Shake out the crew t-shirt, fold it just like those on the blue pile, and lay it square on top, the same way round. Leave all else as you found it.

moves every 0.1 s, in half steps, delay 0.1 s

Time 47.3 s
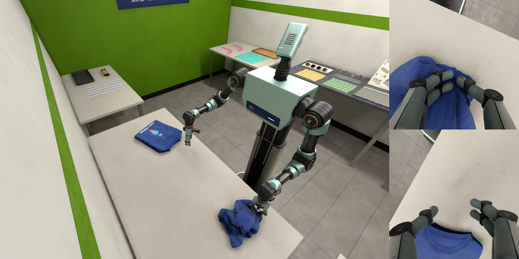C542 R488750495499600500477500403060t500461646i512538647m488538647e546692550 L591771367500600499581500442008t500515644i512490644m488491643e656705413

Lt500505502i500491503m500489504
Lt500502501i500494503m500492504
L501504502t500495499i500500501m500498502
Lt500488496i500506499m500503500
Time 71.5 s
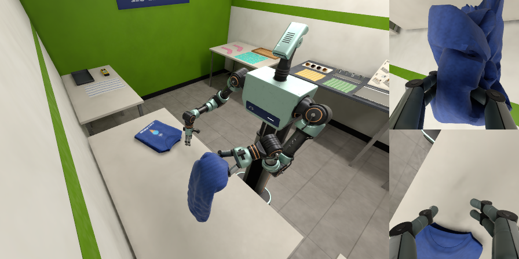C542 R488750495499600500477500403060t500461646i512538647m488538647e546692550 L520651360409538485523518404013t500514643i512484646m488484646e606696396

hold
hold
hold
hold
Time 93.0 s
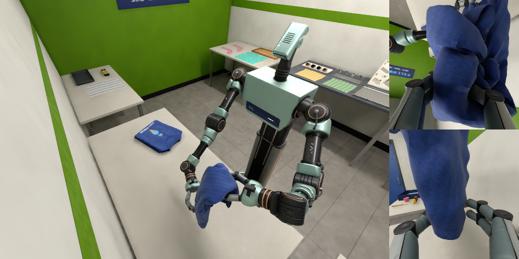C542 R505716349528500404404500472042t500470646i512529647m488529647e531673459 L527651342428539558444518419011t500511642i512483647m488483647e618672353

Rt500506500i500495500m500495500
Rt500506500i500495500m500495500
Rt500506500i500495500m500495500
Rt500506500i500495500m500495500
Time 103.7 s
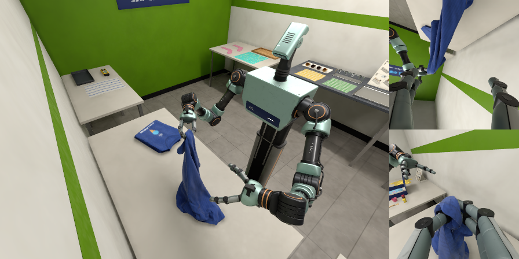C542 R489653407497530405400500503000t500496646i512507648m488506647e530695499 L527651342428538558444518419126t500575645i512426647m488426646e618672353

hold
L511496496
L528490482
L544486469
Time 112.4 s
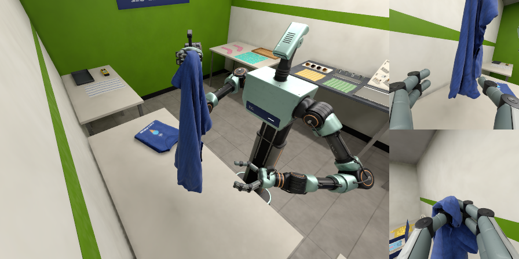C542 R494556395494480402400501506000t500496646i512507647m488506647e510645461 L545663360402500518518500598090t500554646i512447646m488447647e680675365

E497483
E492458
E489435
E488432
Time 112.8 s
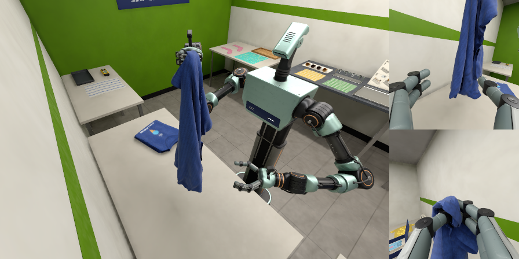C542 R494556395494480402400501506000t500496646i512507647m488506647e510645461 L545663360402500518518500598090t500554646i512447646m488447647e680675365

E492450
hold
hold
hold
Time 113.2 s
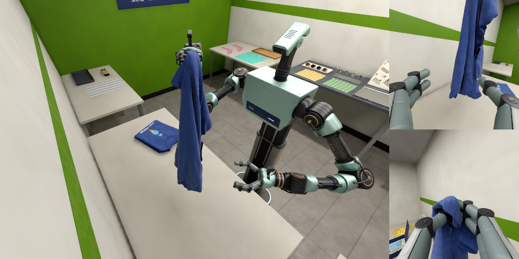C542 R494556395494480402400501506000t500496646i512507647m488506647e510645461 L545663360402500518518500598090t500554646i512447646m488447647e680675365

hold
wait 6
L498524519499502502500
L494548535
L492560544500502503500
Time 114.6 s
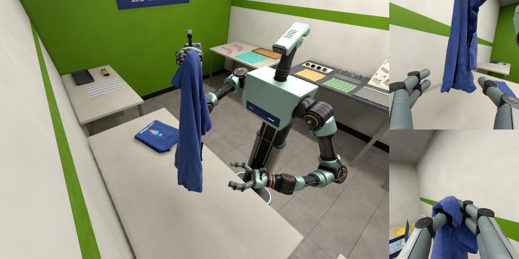C542 R494556395494480402400501506000t500496646i512507647m488506647e510645461 L542679371402496520520500598090t500554646i512447646m488447647e671696392

L492562541499504502500
L490562543500504503500
L490560543500504503500
L492560541500504503500
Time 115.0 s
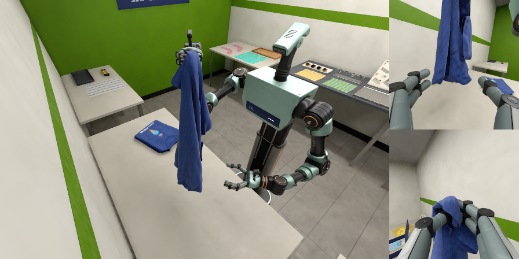C542 R494556395494480402400501506000t500496646i512507647m488506647e510645461 L541691378403495522522500598090t500554646i512447646m488447647e667701404

L493562542502504501500
L492562541502504501500
L493558540499504502500
L495534526499504502500
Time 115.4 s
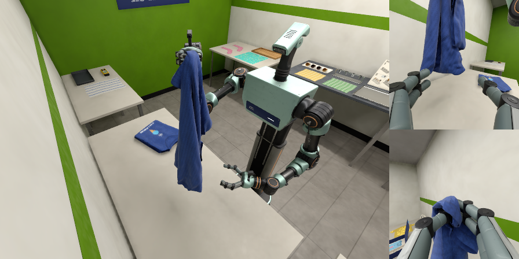C542 R494556395494480402400501506000t500496646i512507647m488506647e510645461 L538705387403492525525500597090t500554646i512447646m488447647e660704419

L499512512
L502500501
hold
hold
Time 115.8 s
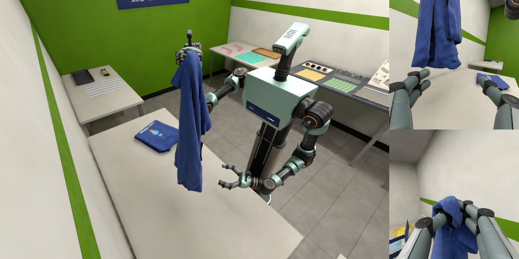C542 R494556395494480402400501506000t500496646i512507647m488506647e510645461 L538708390404492526526500597090t500554646i512447646m488447647e659704420

hold
hold
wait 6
R498500496500506500500 L491500498500494500500t500499500i500501500
R492500491499512502500 L482500497500488500500
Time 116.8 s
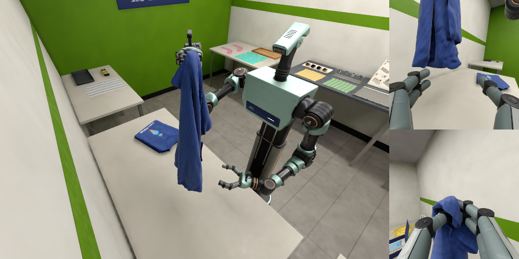C542 R494556395494480402400501506000t500496646i512507647m488506647e510645460 L538708389404492526526500597090t500554646i512447646m488447647e658704421

R490502487499514502500 L475500496499484502500m500501500
R488502489500514500500 L475500496499484502500i500501500
R487502488498514499500 L475500496502486501500t500496500i500504500m500503500
R487502488498516499500 L477498498502486501500t500498500i500502500m500502500
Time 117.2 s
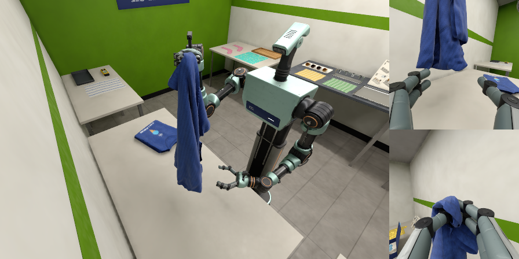C542 R491556393486480403401500514000t500496646i512507647m488506647e513645458 L533709388402492517517501599089t500554646i512448646m488447647e654704426

R488502486500516500500 L477500498499484502500t500495500i500504500m500504500
R491502486500516500500 L475500496499484502500t500500499i500500501m500501500
R490502487499514502500 L476500495500484500500
R490502487499514502500 L478500496500486500500t500502500i500499500
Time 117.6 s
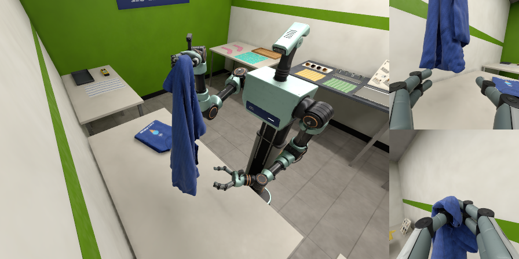C542 R488557389474480405403501526000t500496646i512507647m488506647e518646453 L527709387401490505505501600083t500550645i512450647m488450647e647704433

R487500488500516500500 L484498498t500500501
R490500487500514500500 L493498500499496502500
R496500492500510500500 Lt500499500
hold
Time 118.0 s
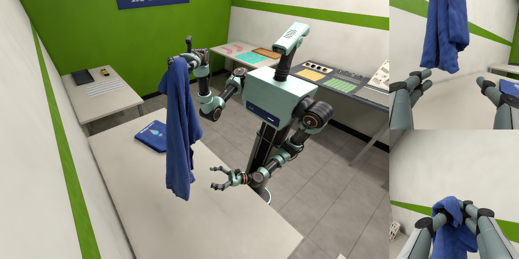C542 R484558386466480408406500535000t500496646i512507647m488506647e522646449 L524709386401490499499501600084t500551646i512450647m488450647e645704435

hold
hold
hold
hold
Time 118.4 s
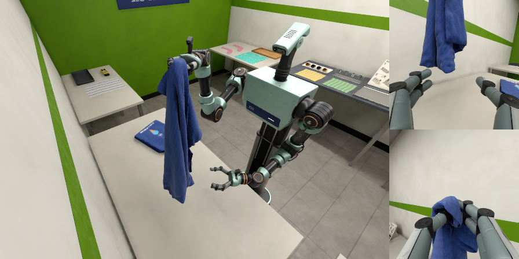C542 R484558386464480409407500536000t500496646i512507647m488506647e523646449 L524709386401490499499501600083t500550646i512450647m488450647e645704435

hold
hold
hold
hold
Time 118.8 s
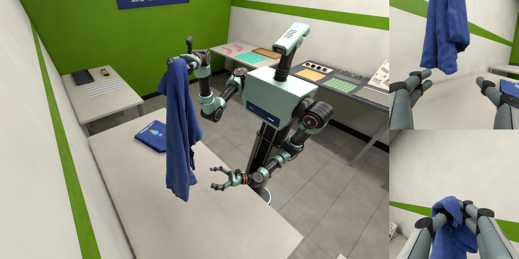C542 R484558386464480409407500536000t500496646i512507647m488506647e523646449 L524709386401490499499501600083t500550646i512450647m488450647e645704435

hold
hold
hold
hold
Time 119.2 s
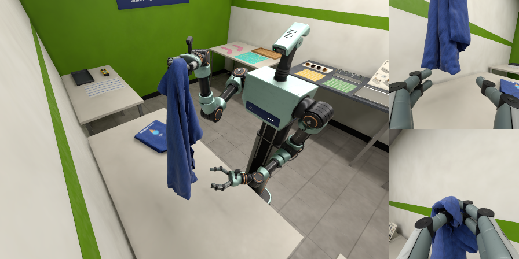C542 R484558386464480409407500536000t500496646i512507647m488506647e523646449 L524709386401490499499501600083t500550646i512450647m488450647e645704435

hold
hold
hold
hold
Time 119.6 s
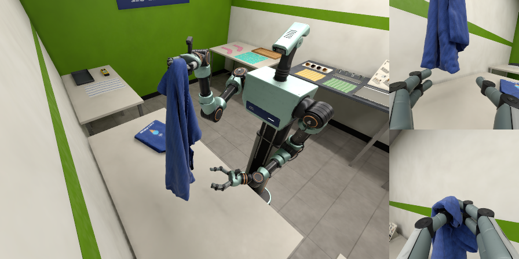C542 R484558386464480409407500536000t500496646i512507647m488506647e523646449 L524709386401490499499501600083t500550646i512450647m488450647e645704435

hold
hold
hold
hold
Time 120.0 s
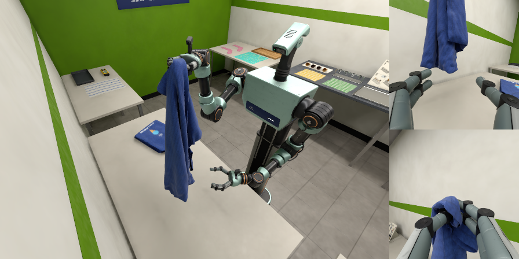C542 R484558386464480409407500536000t500496646i512507647m488506647e523646449 L524709386401490499499501600083t500550646i512450647m488450647e645704435

hold
hold
hold
hold
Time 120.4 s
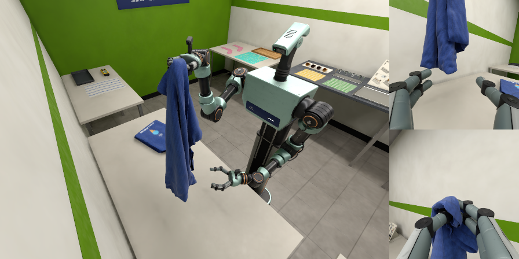C542 R484558386464480409407500536000t500496646i512507647m488506647e523646449 L524709386401490499499501600083t500550646i512450647m488450647e645704435

hold
hold
hold
hold
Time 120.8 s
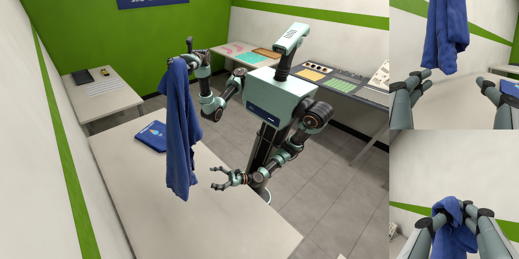C542 R484558386464480409407500536000t500496646i512507647m488506647e523646449 L524709386401490499499501600083t500550646i512450647m488450647e645704435

hold
hold
hold
hold
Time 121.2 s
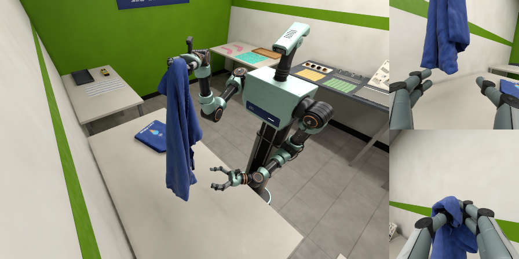C542 R484558386464480409407500536000t500496646i512507647m488506647e523646449 L524709386401490499499501600083t500550646i512450647m488450647e645704435

hold
hold
hold
hold
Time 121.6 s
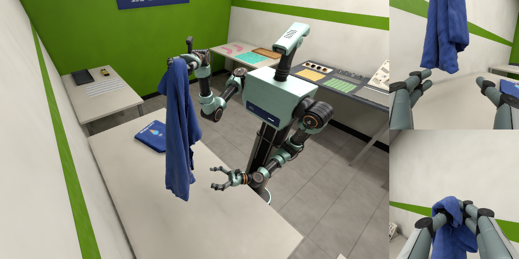C542 R484558386464480409407500536000t500496646i512507647m488506647e523646449 L524709386401490499499501600083t500550646i512450647m488450647e645704435

hold
hold
R505496494 L498498489t500499500i500502500m500502500
R506496485 L495496474t500497500
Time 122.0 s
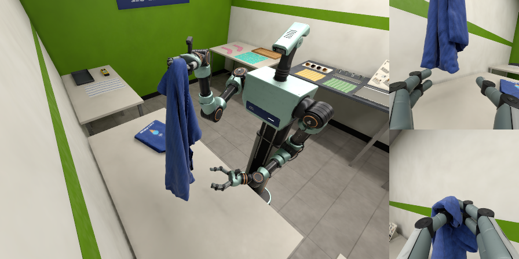C542 R484558386464480409407500536000t500496646i512507647m488506647e523646449 L524709385401490499499501600083t500550646i512450646m488450647e645704434

R510498477 L494494465502502501500t500492500i500507500m500507500
R511498476 L494496465t500498500i500502500m500502500
R510498477 L494496468503502500500t500502500i500499500m500499500
R507496480 L493494470500502500500t500504500i500498500
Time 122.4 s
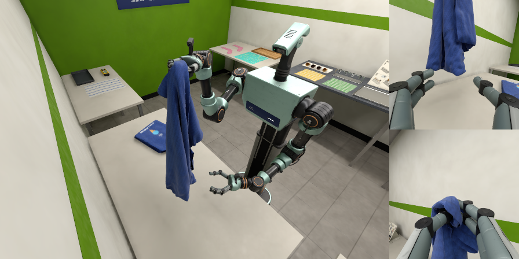C542 R486558380465480409407500536000t500496646i512507647m488506647e526645446 L522709378401490501501500600076t500547646i512454647m488454647e644706425

R509498482 L493494470500502500500m500498500
R509496482 L492496471500502500500
R508498479 L493496482
R507498480 L495498494
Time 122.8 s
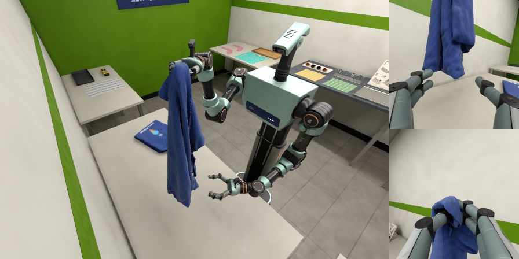C542 R487558376464480409407500536000t500496646i512507647m488506647e529645444 L520708372401490502502500600080t500549646i512453647m488452647e642706418

L494496501
R504496501 L492496504
L492496504
L492498504
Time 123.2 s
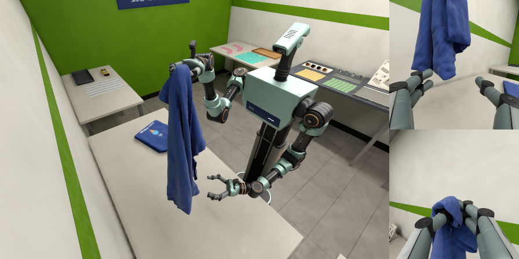C542 R487558374465480409407500536000t500496646i512507647m488506647e530644443 L519708372401490502502500600080t500549646i512453647m488452647e641706418

R500498503 L483496502
L472496504
L466494502
L463494502
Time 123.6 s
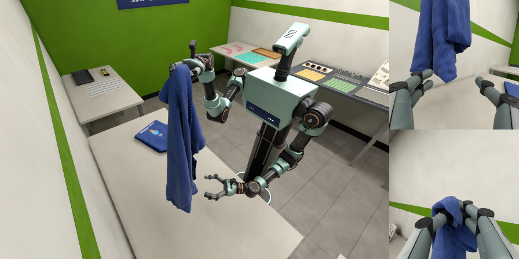C542 R487558374464480409407500536000t500496646i512507647m488506647e530644443 L513708372401490502502499600080t500549646i512453647m488452647e636706418

L465492504
L465494504
L466494502
L466494502
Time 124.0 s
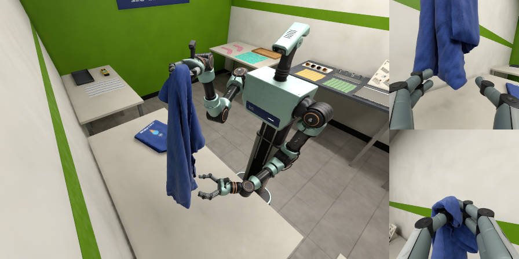C542 R487558374464480409407500536000t500496646i512507647m488506647e530644443 L506707373401490502502499600080t500549646i512453647m488452647e629705418

L466494502
L468494503
L480496503
L493496502
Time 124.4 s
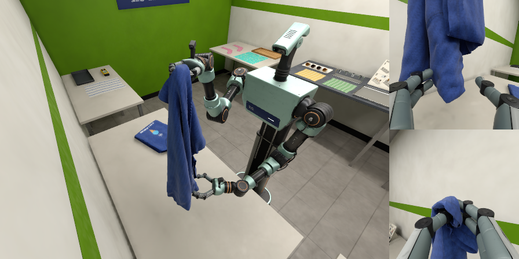C542 R487558374464480409407500536000t500496646i512507647m488506647e530644443 L499706373401490502502500600080t500549646i512453647m488452647e623704417

hold
hold
hold
hold
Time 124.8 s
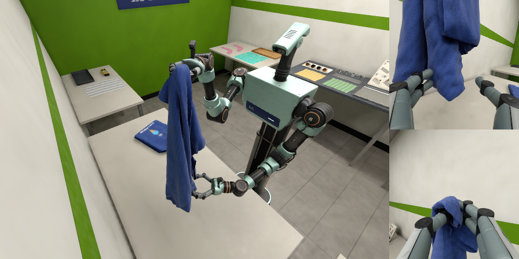C542 R487558374464480409407500536000t500496646i512507647m488506647e530644443 L499706373401490502502500600080t500549646i512453647m488452647e623704417

R502498501 L503498500
hold
hold
hold
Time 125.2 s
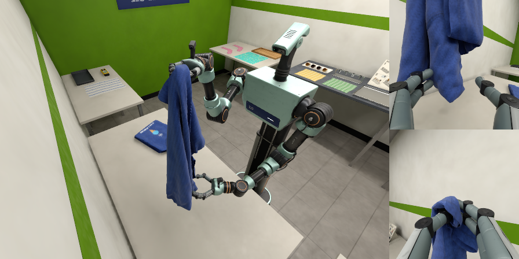C542 R487558374464480409407500536000t500496646i512507647m488506647e530644443 L499706372401490502502499600080t500549646i512453647m488452647e623704417

hold
hold
hold
Lt500496500i500504500m500503500
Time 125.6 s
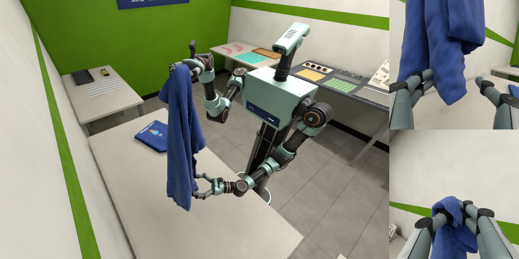C542 R487558374464480409407500536000t500496646i512507647m488506647e530644443 L500706372401490502502500600080t500549646i512453647m488452647e623704417

Lt500494500i500505500m500505500
Lt500495500i500505500
Lt500497500i500505500m500505500
Lt500497500i500505500m500505500
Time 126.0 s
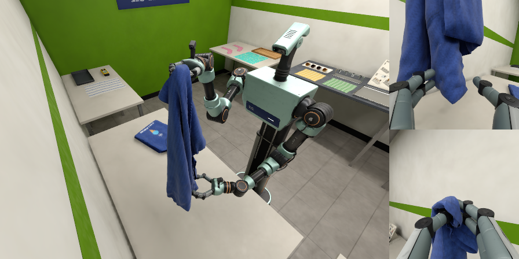C542 R487558374464480409407500536000t500496646i512507647m488506647e530644443 L500706372401490502502500600070t500544646i512457647m488456647e623704417

Lt500496500i500505500m500505500
Lt500496500i500505500m500505500
Lt500495500i500505500m500505500
Lt500495500i500505500m500505500
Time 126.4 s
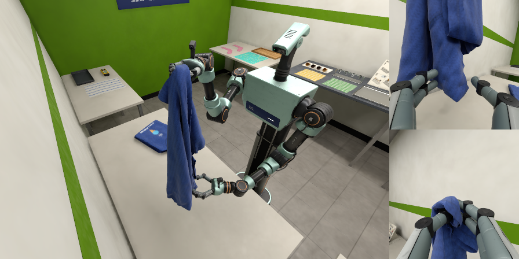C542 R487558374464480409407500536000t500496646i512507647m488506647e530644443 L500706372401490502502500600060t500540646i512463647m488463647e623704417

Lt500495500i500505500m500505500
Lt500495500i500505500m500505500
Lt500495500i500505500m500505500
Lt500495500i500505500m500505500
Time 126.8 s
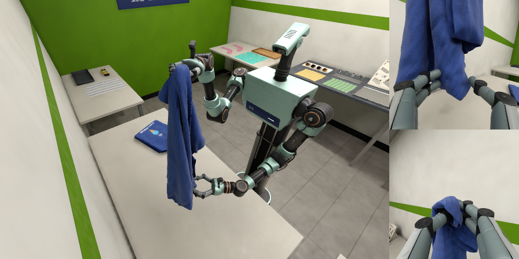C542 R487558374464480409407500536000t500496646i512507647m488506647e530644443 L500706372401490502502499600048t500534646i512469647m488468647e623704417

Lt500495500i500505500m500505500
Lt500495500i500505500m500505500
Lt500495500i500505500m500505500
Lt500494500i500505500m500505500
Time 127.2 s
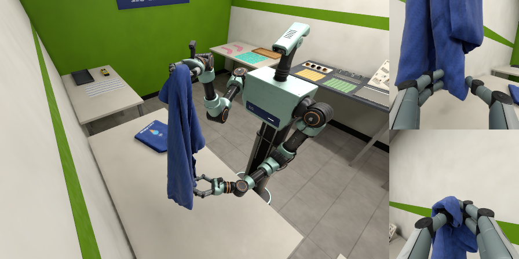C542 R487558374464480409407500536000t500496646i512507647m488506647e530644443 L500706372401490502502499600038t500529646i512474647m488473647e623704417

Lt500494500i500505500m500505500
Lt500495500i500505500m500505500
Lt500494500i500505500m500505500
Lt500495500i500505500m500505500
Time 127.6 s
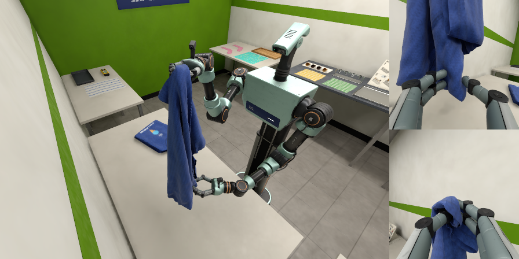C542 R487558374464480409407500536000t500496646i512507647m488506647e530644443 L500706372401490502502499600025t500521646i512480647m488479647e623704417

Lt500495500i500505500m500505500
Lt500495500i500505500m500505500
Lt500495500i500505500m500505500
Lt500495500i500505500m500505500
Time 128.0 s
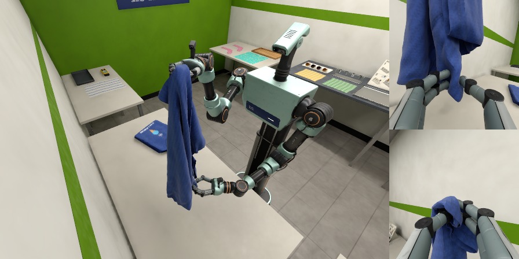C542 R487558374464480409407500536000t500496646i512507647m488506647e530644443 L500706372401490502502499600013t500515646i512485647m488485647e623704417

Lt500495500i500505500m500505500
Lt500495500i500505500m500505500
Lt500495500i500505500m500505500
Lt500494500i500506500m500506500
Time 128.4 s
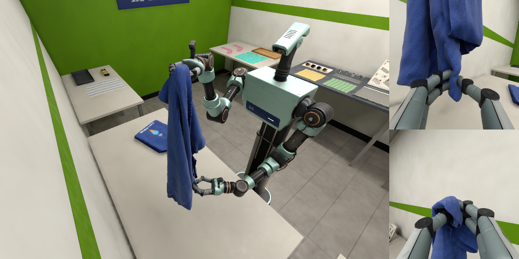C542 R487558374464480409407500536000t500496646i512507647m488506647e530644443 L500706372401490502502500600003t500510646i512490647m488490647e623704417

Lt500494500i500506500m500506500
Lt500493499i500507499m500507499
Lt500498499i500508499m500508499
Lt500491496i500508497m500507497
